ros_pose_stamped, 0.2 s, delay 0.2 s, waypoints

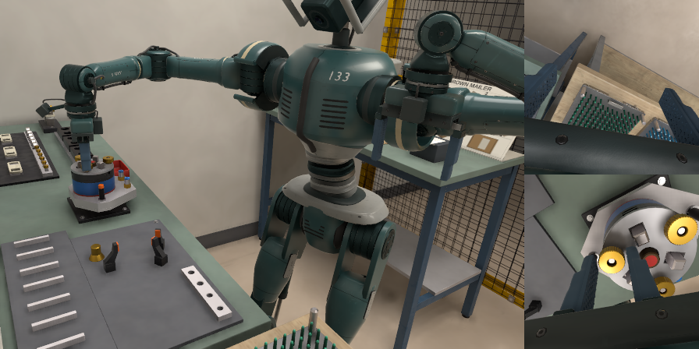R 445 -433 137, 0 0 -100, -50 -87 0, 32. L 253 291 302, 0 0 -100, 0 100 0, 110. Base. Camera 934 519 536, -72 -58 -38, -64 76 6
right_pose: {position: {x: 0.4452, y: -0.4335, z: 0.1366}, orientation: {x: -0.966, y: 0.257, z: 0.001, w: 0.000}}
right_gripper: {position: 0.0317}
left_pose: {position: {x: 0.2528, y: 0.2908, z: 0.3019}, orientation: {x: -0.001, y: 1.000, z: -0.001, w: 0.001}}
left_gripper: {position: 0.1100}
base: {forward: 0.0000, left: 0.0000, turn_left: 0.000}

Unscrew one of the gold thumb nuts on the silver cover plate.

right_pose: {position: {x: 0.4449, y: -0.4331, z: 0.1371}, orientation: {x: -0.741, y: 0.671, z: 0.000, w: 0.001}}
left_pose: {position: {x: 0.2532, y: 0.2910, z: 0.3020}, orientation: {x: -0.001, y: 1.000, z: -0.001, w: 0.000}}
base: {forward: -0.0001, left: 0.0001, turn_left: 0.000}
